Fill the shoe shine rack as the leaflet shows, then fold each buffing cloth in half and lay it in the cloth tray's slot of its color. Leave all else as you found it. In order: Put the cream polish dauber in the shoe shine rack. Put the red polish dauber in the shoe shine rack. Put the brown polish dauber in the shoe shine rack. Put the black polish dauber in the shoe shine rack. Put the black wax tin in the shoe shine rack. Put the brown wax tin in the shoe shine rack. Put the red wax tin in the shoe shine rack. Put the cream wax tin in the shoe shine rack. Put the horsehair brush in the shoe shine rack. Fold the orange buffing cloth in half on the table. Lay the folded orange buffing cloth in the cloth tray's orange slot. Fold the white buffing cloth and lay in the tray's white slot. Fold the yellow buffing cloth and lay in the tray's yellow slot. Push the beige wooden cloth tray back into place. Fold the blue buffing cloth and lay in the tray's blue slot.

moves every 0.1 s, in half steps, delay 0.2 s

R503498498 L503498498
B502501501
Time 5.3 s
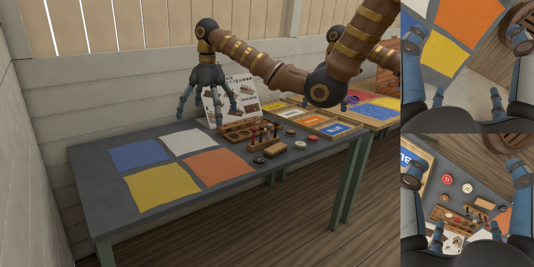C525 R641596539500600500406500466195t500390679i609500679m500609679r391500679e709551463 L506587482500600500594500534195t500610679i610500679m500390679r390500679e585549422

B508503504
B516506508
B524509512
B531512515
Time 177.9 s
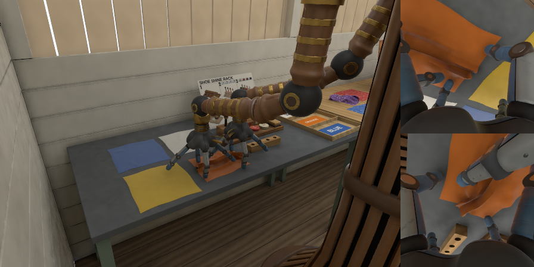C525 R541656518501600500477500597142t500419679i646500658m500581679r354500657e636548498 L499656496500600499523499403106t500561679i645500658m500436679r355500658e570556425

Li504500496
Lt500507501i505500496m500492501
Li505500496
Lm500496500
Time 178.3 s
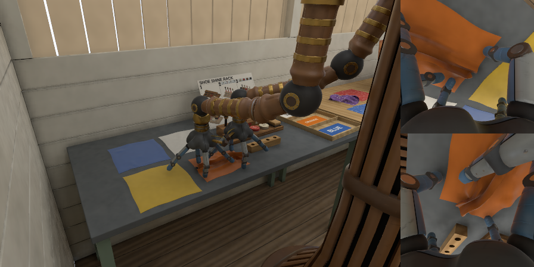C525 R541656518501600500477500597142t500419679i646500658m500581679r354500657e636548498 L499656496500600499523499403101t500562679i642500661m500441679r355500658e570556425

Lm500497500
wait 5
Lm500498501
hold
hold
R504496500
R506494499
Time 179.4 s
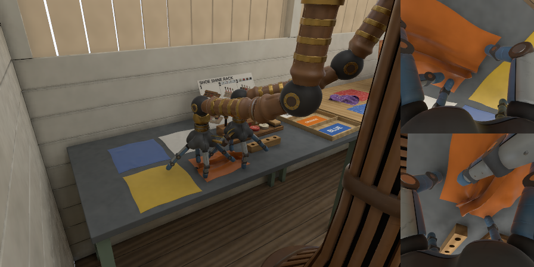C525 R541656518501600500477500597142t500419679i646500658m500581679r354500657e636548498 L499656496500600499523500403106t500563679i644500659m500437679r354500658e570556425

R506492499
R504492500
hold
hold
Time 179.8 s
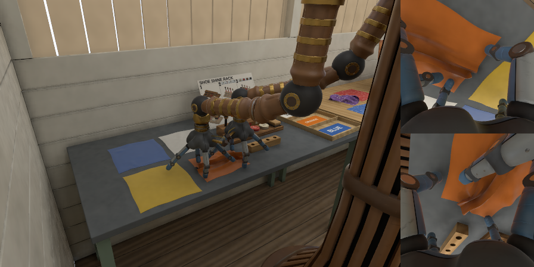C525 R542655518501600500477500597142t500419679i646500658m500581679r354500657e638549498 L499656496500600499523500403106t500563679i644500659m500437679r354500658e570556425

R500498500
hold
R502498499 Lm500499500
hold
Rt500505500m500495500
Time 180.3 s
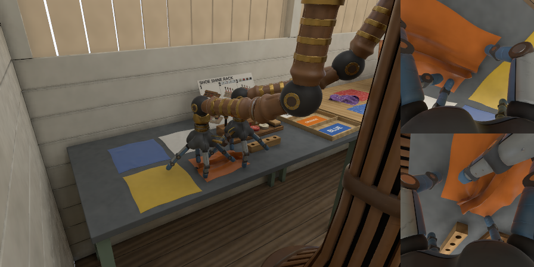C525 R542655518501600500477500597142t500419679i646500658m500581679r354500657e638548498 L499656496500600499523500403106t500563679i644500659m500437679r354500658e570556425

R503498501500496500500t500511500m500490500
R500498504500492500500t500511500m500489500
R498498505501490502500m500489500
R499498507501486502500t500508500m500488500
R500500509500484500500t500511500m500488500
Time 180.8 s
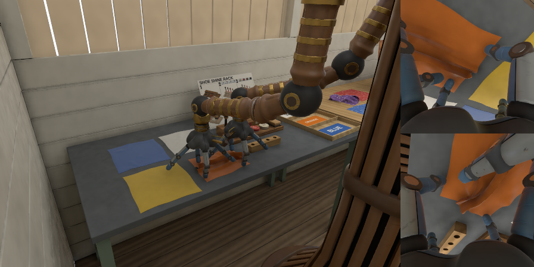C525 R541655519500600501471499596117t500431679i646500658m500568679r354500657e637548498 L499656496500600499523500403106t500563679i644500659m500437679r354500658e570556425

R500498509500482500500t500502500m500497500
R500498509500482500500t500509498i498500502m500487497r504500503
R500500509500486500500t500504500i500500499m500497500r499500500
R501504506500490500500t500507499i499500501m500490498r501500501
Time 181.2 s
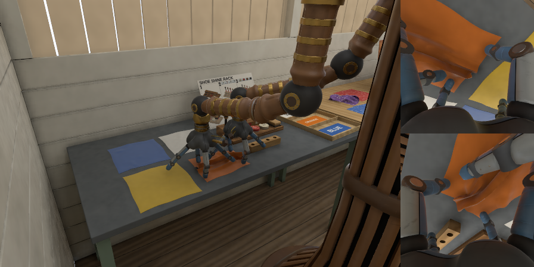C525 R541655521501600501458500591095t500441678i645500658m500556678r356500659e636548499 L499656496500600499523500403106t500563679i644500659m500437679r354500658e570556425

R501506502t500500501i502500498m500503501r498500498
R503506501
R503504501i503500497
R502502499r501501501 Lm501498500
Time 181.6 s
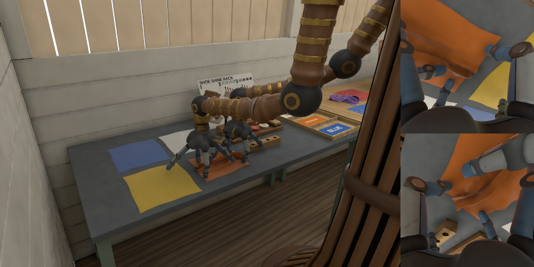C525 R541656522501600501455500589093t500443679i644500660m500556679r354499657e635547500 L499656496500600499523500403106t500563679i644500659m500437679r354500658e570556425

R502502499i503500497
Rr502501502
Rr501501502 Lm500499500
Rt500499500
Rm500501500r500502500
hold
R502502499 L502502499
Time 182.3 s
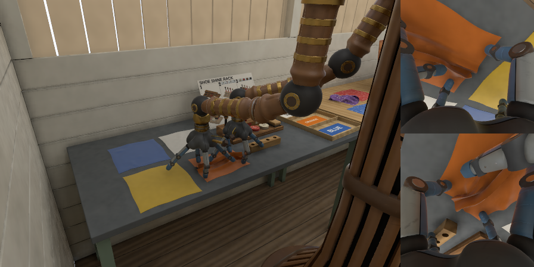C525 R541657522501600501456500590095t500443679i643500660m500557679r354500658e635547500 L499657496499600500523500403106t500563679i644500659m500437679r354500658e570556425

R502504499 L502504499m500499500
Lm500499500
Rm500502500 L503504498
Lm499500501
Rm500502501
R500504500501498502500t500498501r500502500 L502506499
hold
L503506498m499499501
R503506501
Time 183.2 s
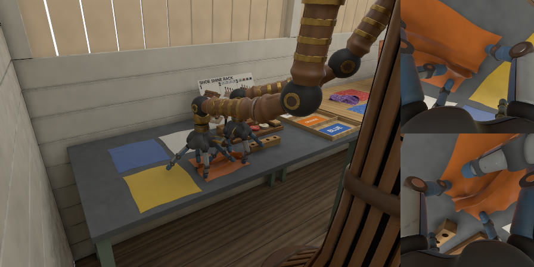C525 R541657522501600501455500589095t500443679i643500660m500557679r354500657e634547500 L499657496499600500523500403106t500563679i644500659m501438678r354500658e570556425

Lt500499500
Lm499498501
Rt500492501m501509501 Lt500505500m499491501
R502504499t500485500m501516500 Lt500508500m499489501
Rt500478500m501523500 L503504498t500509500m498487501
R502504499t500479499m500521499 Lt500508500m498486501
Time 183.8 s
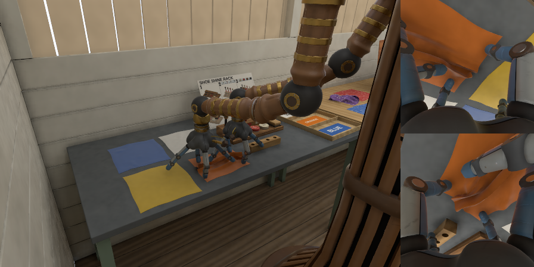C525 R541657522501600501455500590098t500441679i643500660m500559679r354500657e635547500 L499657496499600500523500403107t500564679i644500659m500438678r354500658e570556425

Rt500484499m500516499 Lm498485501
Rm500510499 L502504499m499485501
R503504501t500507500i502500498m500491500r502501502 Lt500501501m499484501
Rt500520500i498500502m499473499r507500506 Lt500500501
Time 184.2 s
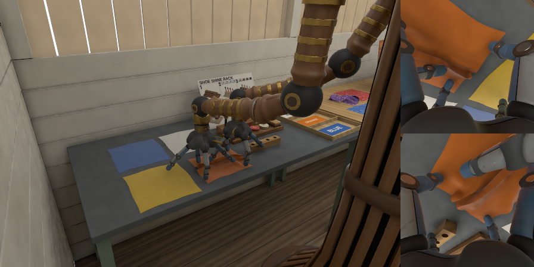C525 R541657522501600501456499590144t500418678i643500660m501582678r353500657e635547500 L499657496499600500523500403119t500573678i644500659m500434678r354500658e570556424

Rt500528498i494500505m499461496 Lm499485501
Rt500523498i492500506m500468496r508501506 Lt500499500
R503506501t500517498i491500507m500482497r508501506 Lt500498499i501500499m500501500r500500501
Rt500511500i494500504m500494500r508501506 Lt500493499i498500501m500510499r504500504
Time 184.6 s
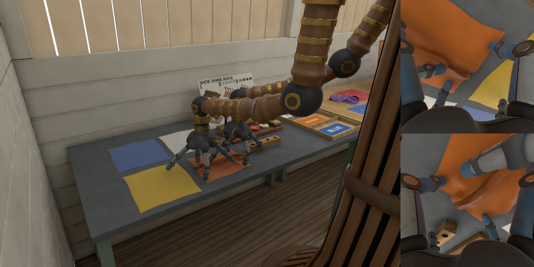C525 R541657522501600501455500590094t500439677i639500664m500553676r358499661e634547500 L499657496499600500523500403122t500572679i644500659m500430679r354500658e570556425

Ri497500502m500500502r508501506 Lt500489499i494500505m500517498r508500506
Rt500505501m500503502r508501505 Li492500506m500515499r508500506
Ri498500501m500503502r508501505 Li493500505m500511500r508500506
Rt500504501i501500499m500503502r508501505 Lt500496500r508500506
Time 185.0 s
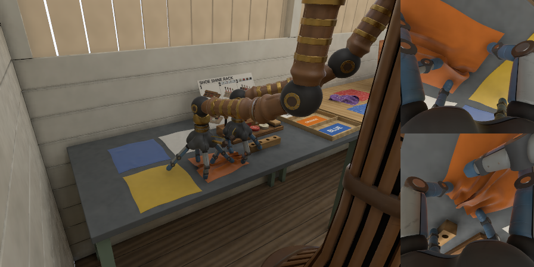C525 R541657521501600500455501589077t500447677i630500670m500544676r366499667e634547500 L499657496499600500523500403107t500565678i637500665m500438678r360500662e570556425

Rt500503500i503500498m500504501r504501503 Li502500498r508500505
Rm500504501r499502499 Li507500495m500504500r508500505
Rt500503500i504500497m500503501r495502497 Li510500493m500503500r501500501
Ri505500496m500503501r493502495 Li511500492r496500498
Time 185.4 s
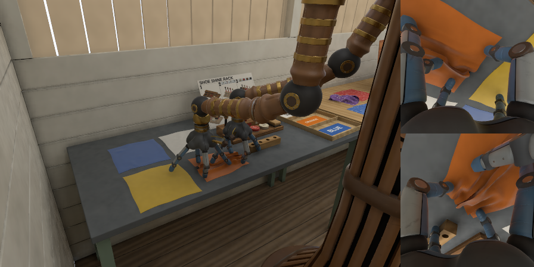C525 R541657521501600499455501589078t500448678i631500669m500545677r372498671e634547501 L499657496499600500523501403099t500560678i628500672m500442678r370500669e570556425

Rt500500501i506500495m500506502r495502497 Lt500501501i505500496m500501501r494500497
Rt500487502i507500494m500520504r494502496 Lt500507501i505500496m500494501r492500494
Rt500471501i509500493m500536503r494502496 Lt500514501i505500496m500485501r489500492
R503504501t500465500i508500493m500541501 Lt500516500i507500494m500482500r491500492
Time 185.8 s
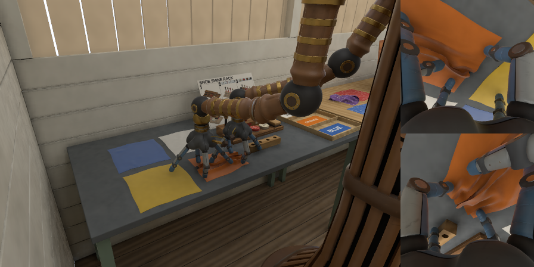C525 R541657522501600500455501589081t500447679i638500664m500547677r366498667e634547501 L499657496499600500523500403100t500561679i635500667m500441678r364500666e570556425

Rt500467498m500542499r493503495 Lt500514500m500480501r489500491
Rt500477497m500536497r492503494 Lt500510499i505500496m500480500r495500496
Rt500484497m500525496r491503493 Lt500508499i505500496m500481500r496500496
Ri503500497m500508498r494503494 Li505500495m500482500
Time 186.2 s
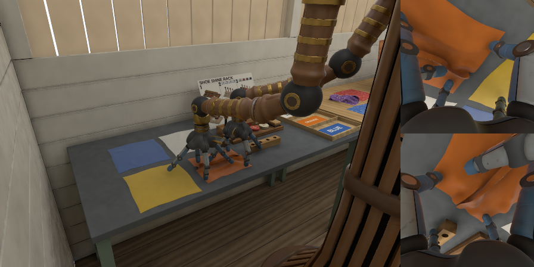C525 R541657522500600501455499590160t500411678i641500662m500591678r359498662e635547500 L499657496499600500523500403127t500577679i638500665m500431678r355500659e570556425

Ri503500497m500497501r491503491 Lt500502500i505500496m500483500
Rt500499500i503500497m500490502 Li505500496
Rt500512502i506500495m500490503r497501497 Lt500499501i505500496m500488500
Rt500522503i504500497m500480503r505500504 Lt500498501i504500496m500495501
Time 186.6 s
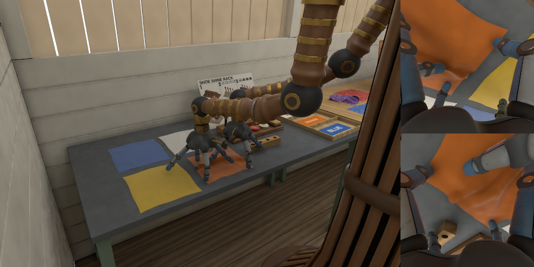C525 R541657522501600501456500590176t500401676i639500664m500597677r352500656e635547500 L499657496499600500523500403142t500581678i642500661m500419678r354500657e570556424

Rt500530502i499500500m500470502r509500508 Lt500491501i500501500m500512501r503500503
Rt500529501i493500506m500467501r511500509 Lt500483499i496500503m500525499r507500506
Ri492500506r508501506 Lt500476497i493500505m500535496r508500506
Rt500512499i492500506m500486499r507502505 Lt500480497i491500507m500533495r508500506
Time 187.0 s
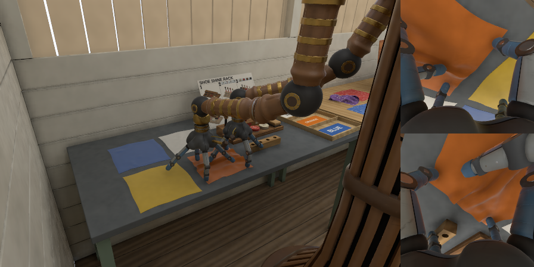C525 R541657522501600501455500589131t500424679i639500664m500575680r362498665e635547500 L499657496499600500523500403130t500573679i642500661m500423679r357500660e570556425

Rt500508499i492500506m500495499r504502503 Lt500485498i494500505m500523497r508500506
Ri492500505m500497499 Lt500491500i497500502m500510500r508500505
Rt500510499m500494499r501503500 L503500501m500502502r508500505
Rt500508500i499500500m500496499r499502499 Lt500511503i511500491m500482504r488500491
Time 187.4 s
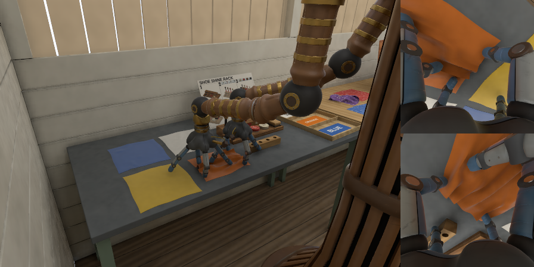C525 R541657522501600501456499590115t500432678i631500670m500567679r370497671e635547500 L499657496500600499523500403078t500553676i631500670m500455675r365500666e570556425

Rt500504501i503500498m500498500r498502499 Lt500511503r484500489
R501504502t500487503i510500494m500513502r494502496 L502504499t500518502i511500491m500473503
Rt500471502i515500489m500531502r487502490 Lt500521501i508500493m501469502
Rt500461500i513500490m500538500r489502492 Lt500528500m501463500
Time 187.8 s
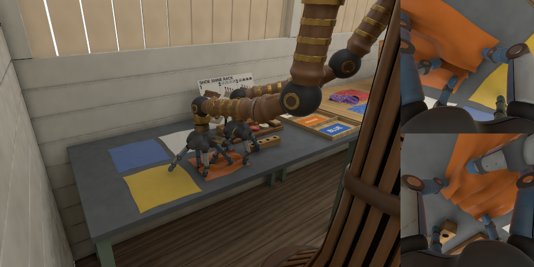C525 R541657521501600500455500589111t500435679i629500671m500566678r370498670e635547500 L499657496499600499524500403090t500557679i639500663m500448677r356500659e570556425

Rt500464497i510500492m500536497r491503493 Lt500530498m500457498r498500498
R504506500t500475494i506500495m500529494r495503495 L503504501t500528497m500455496
Rt500482494m500512497r495503496 Lt500520497m500462495
R503500501t500488495m500506498r495503495 Lt500509498
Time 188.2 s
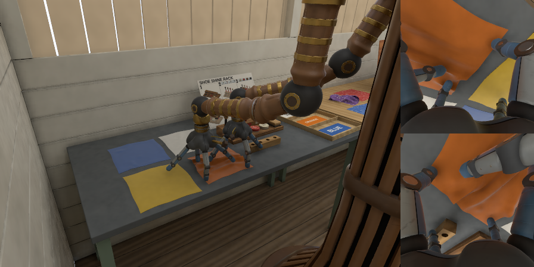C525 R541657522501600500455500590187t500398680i644500659m500604679r359498662e635547500 L499657496499600500524500403150t500589678i645500658m500419678r356500659e570556425

Rt500502501m500496501r493503493 L504500500t500485502i500500501m500508502r499500499
Rt500509504m500493502r493503493 L503500498t500471503i496500504m500533506r502500501
Rt500510504m500493502r492503492 L503502498t500466502i492500506m500546505r505500504
Rr492502492 Lt500471500i492500506m500545502r507500506
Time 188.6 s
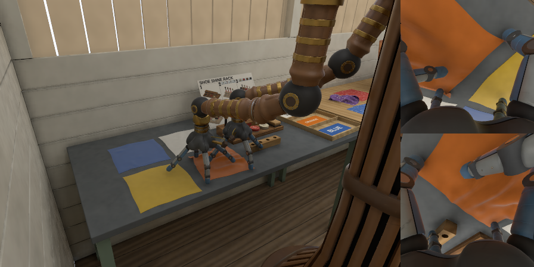C525 R541657522501600501456499590195t500389677i646500657m500609678r358499661e635547500 L499657496499600500523500403171t500590678i645500658m500399676r358500661e570556425

Rt500510503i498500502m500488504r498500498 Li492500506r506500505
Rt500516504i494500505m500478505r503500503 Li492500506r505500503
Rt500518504i490500508m500474505r508500506 L504508491i492500505m500519499r505500503
Rm500479504r509501507 Lt500499500i492500505m500511500r503500502
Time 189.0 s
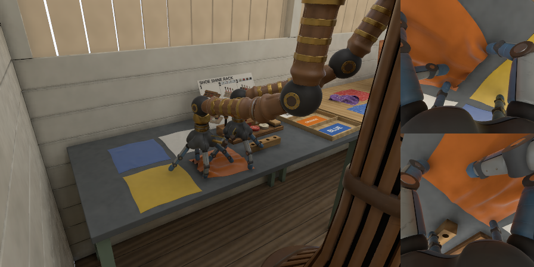C525 R541657522500600501456500590184t500397680i644500659m500601681r357499661e635547500 L499657497499600501523501403116t500563678i635500666m500427679r368500669e570556425

Rt500507501i492500506m500489501 Lt500492499i492500505m500515498
Rt500501500i492500506m500496500r508502506 Lt500494500i492500505m500511499
Rt500499499i492500505m500500499r508502506 L505506493t500496500i491500505m500509499r496500497
Rt500500499i492500505m500500499r508502505 Li496500502r494500496
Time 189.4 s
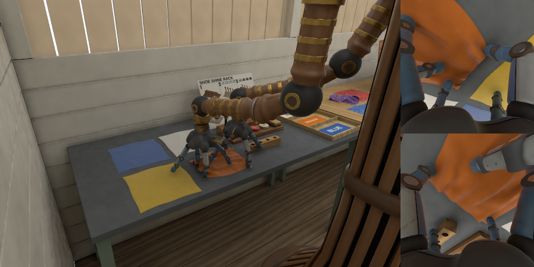C525 R541656522500600501456499590166t500406682i635500667m500591682r364498666e635547500 L499657497499600501523502403107t500558678i626500672m500432678r374500673e570556425

Rt500499498i496500502m500500498r503502502 Li502500499m500507500r492500494
Rt500500499r499502499 Lt500501500i508500495m500506500r490500493
Rt500500499i503500498r499502499 Li511500494m500505500r490500493
Rt500501499i507500496r498502498 Li511500493m500504500r490500492
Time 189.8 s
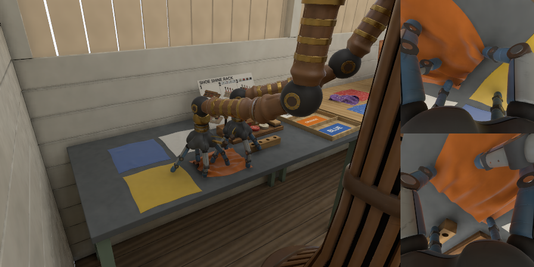C525 R541657522501600501456499590167t500406680i627500672m500593680r369498669e635547500 L499657497499600501523501403105t500557678i622500674m500432678r372500671e570556425

Ri508500495r496502497 Lt500502501i509500494r491500493
Ri508500495r494502496 Li507500495r493500494
Ri506500495r493502495 Li506500496
R503498501i505500496m501499500r494502496 L503504494i505500497r494500495
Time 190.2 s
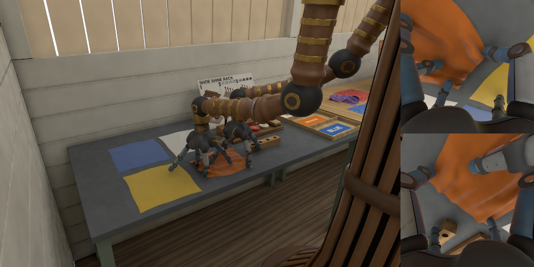C525 R541657522501600501455499590167t500406679i634500668m499593679r367498668e635547500 L499657497499600501523501403106t500557678i635500666m500432678r364500666e570556425

R503496501i505500496r495502496 L505500493i504500497
R502490499 L506494494m500504501
R503482498i507500494r497502497 L504488495i502500498r496500496
R505476497500500500500t500498500i505500496m500503499r496502497 L502480499
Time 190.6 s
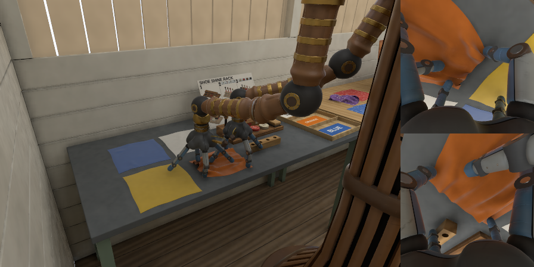C525 R541656522501600501455500589166t500407679i638500664m500592679r360498663e636548500 L499656496499600500523500403107t500559679i641500662m500432678r360500663e570556424

R505474497500502500500t500492500i505500496m500509499r494502495 L500476500t500499500m500502500
R505474497498504501500t500493501m500512500r494501495 L502474499497500499500t500508500i508500493m500499500r497500497
R505474497498506501500t500494500m500509500r495500495 L502474499t500513500m500493500r496500497
R504476495t500495500r495500496 L502476499499502498500t500517500i505500496m500487500
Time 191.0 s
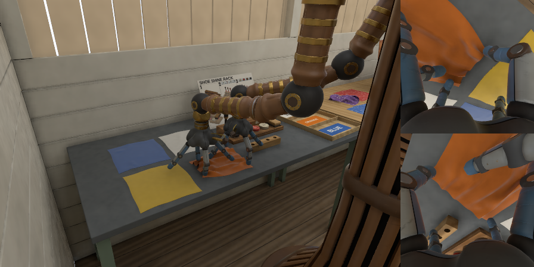C525 R541651521500600501456499590177t500402679i645500659m500598679r359500662e639549499 L499652496500600499523499403103t500559679i640500663m500436679r362500664e571556424

R504480495500504500500r496500496 L502480499t500517500m500483500
R504486495 L503484501t500514500m500486500r495500496
R504490495499502498500r495500496 L503488501r495500496
hold
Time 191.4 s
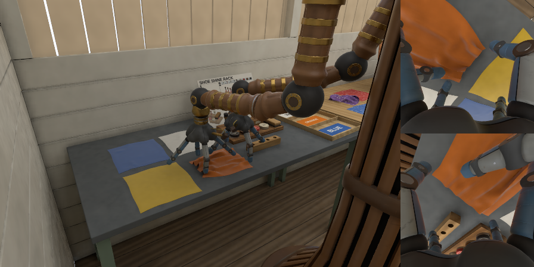C525 R542646521499600500460500592190t500395679i644500659m500604679r357500661e641550498 L499647496501600499523498403143t500582679i645500658m500419679r358500661e571556423

R502496499r497500497
L502498499r498500498
hold
hold
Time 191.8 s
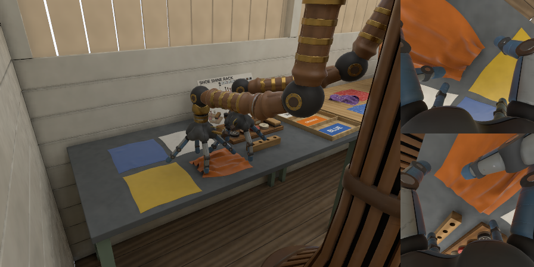C525 R542646520500600500460500592190t500395679i644500659m500604679r354500657e641550498 L499647496501600498523498403149t500585679i646500658m500416679r356500659e571556424

R501500502t500505500m500495500 L501498502t500494500m500504500r498500498
R498500505 L498498505
R497498511t500504500m500495500 L496498509m500504500
R496498514t500502500m500496500 L493498513m500504500
R494500517t500502500m500496500 L494498515m500504500
